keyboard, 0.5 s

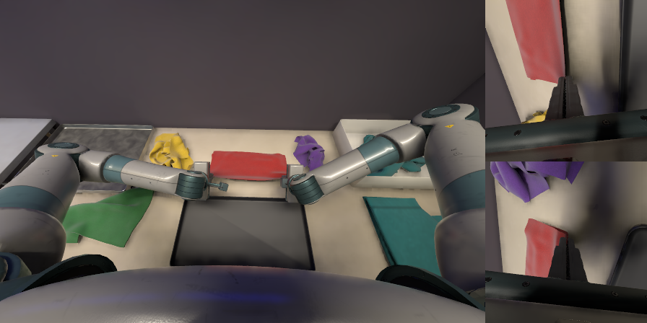R 180 651 357, 2 82 57, -4 57 -82, 2. L -139 650 367, 2 82 57, -2 57 -82, 2. Base. Camera 679, 0 82 57, 100 0 0

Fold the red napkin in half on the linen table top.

R> z20 L> z20
